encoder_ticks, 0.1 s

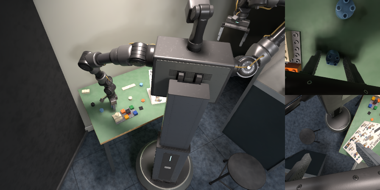R joints 144 42 -88 136 -72 66 -143, 266 -217 1426, -21 6 -98, 30 95 0, 110. L joints 29 67 -103 91 -17 -21 46, 198 506 760, 0 0 -100, 83 56 0, 54. Torso joints 929. Base. Camera -716 118 2022, 64 10 -76, 16 -99 1
3685,2524,1044,3600,1231,2797,417,110,2373,2814,871,3089,1852,1808,2566,54,929,0,0,2048

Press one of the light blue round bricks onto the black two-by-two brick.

3685,2524,1044,3600,1231,2796,417,110,2373,2814,871,3089,1852,1808,2566,14,929,0,0,2048
